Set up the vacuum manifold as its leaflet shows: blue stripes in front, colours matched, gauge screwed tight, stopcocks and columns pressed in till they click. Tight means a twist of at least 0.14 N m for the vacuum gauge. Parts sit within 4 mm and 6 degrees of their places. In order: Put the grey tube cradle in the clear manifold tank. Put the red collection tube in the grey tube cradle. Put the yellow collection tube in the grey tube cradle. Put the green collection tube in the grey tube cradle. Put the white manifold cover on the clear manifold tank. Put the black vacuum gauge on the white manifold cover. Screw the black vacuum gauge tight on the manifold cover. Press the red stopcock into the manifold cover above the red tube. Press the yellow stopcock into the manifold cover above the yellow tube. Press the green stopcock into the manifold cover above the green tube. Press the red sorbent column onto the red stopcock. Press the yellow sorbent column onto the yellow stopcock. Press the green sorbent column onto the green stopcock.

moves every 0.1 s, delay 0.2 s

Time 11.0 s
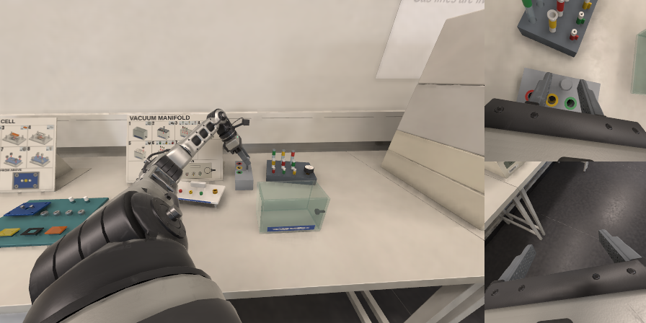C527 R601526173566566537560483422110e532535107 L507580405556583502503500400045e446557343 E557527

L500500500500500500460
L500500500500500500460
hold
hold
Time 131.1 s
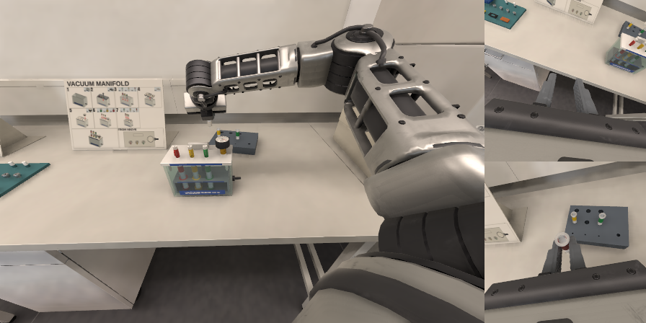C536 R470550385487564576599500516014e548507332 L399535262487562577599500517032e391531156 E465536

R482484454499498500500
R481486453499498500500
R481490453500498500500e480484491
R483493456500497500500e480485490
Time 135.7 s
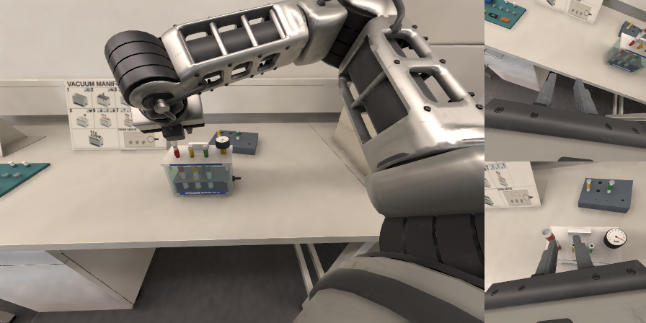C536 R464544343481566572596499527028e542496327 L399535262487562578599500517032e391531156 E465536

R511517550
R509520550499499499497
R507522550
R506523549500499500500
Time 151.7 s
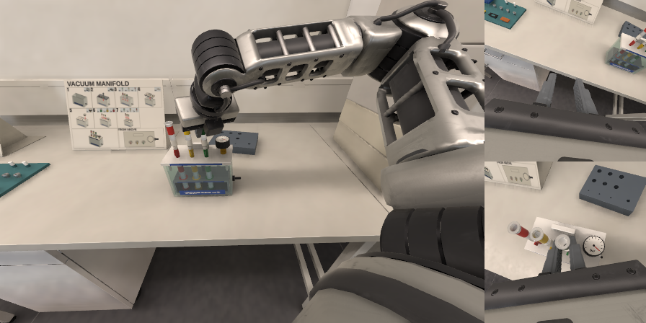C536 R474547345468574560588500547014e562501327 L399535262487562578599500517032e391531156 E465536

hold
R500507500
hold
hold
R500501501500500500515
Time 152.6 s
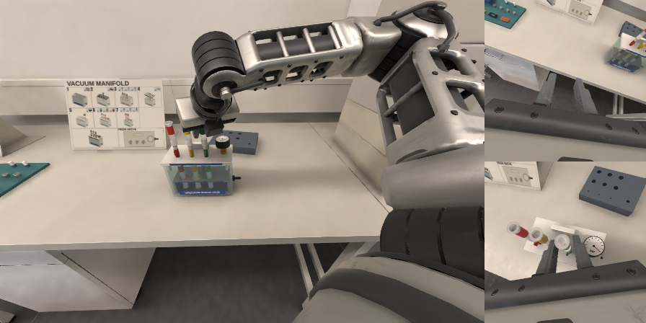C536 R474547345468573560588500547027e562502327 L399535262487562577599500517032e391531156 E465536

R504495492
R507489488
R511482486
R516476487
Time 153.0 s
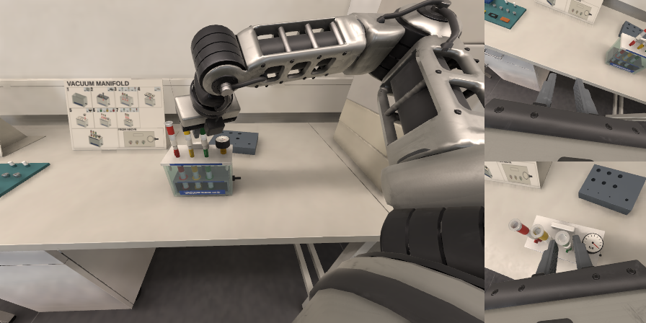C536 R475546343469574559588499547027e562501326 L399535262487562578599500517032e391531156 E465536

R522471490
R526470495
R527471498
R523476499e521501490
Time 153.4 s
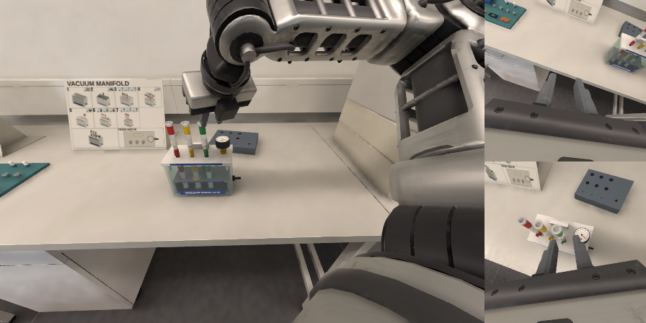C536 R483535338469574560588499547027e569499323 L399535262487562578599500517032e391531156 E465536

R516483500
R509490500
hold
hold
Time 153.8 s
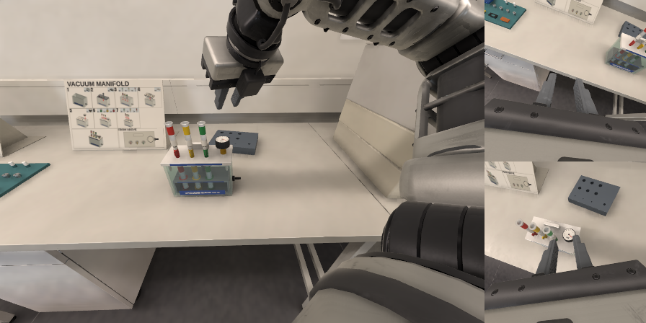C536 R492526338468574559588500547027e578500319 L399535262487562578599500517032e391531156 E465536

hold
hold
hold
hold
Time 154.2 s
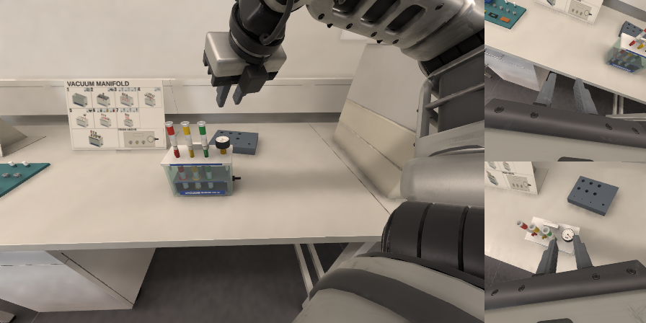C536 R492525338469574559588499547027e578500319 L399535262487562577599500517032e391531156 E465536

hold
hold
hold
hold
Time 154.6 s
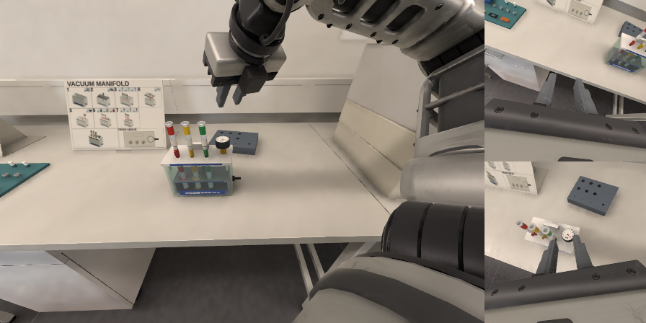C536 R492525338469574559588499547027e578500319 L399535262487562577599500517032e391531156 E465536

done
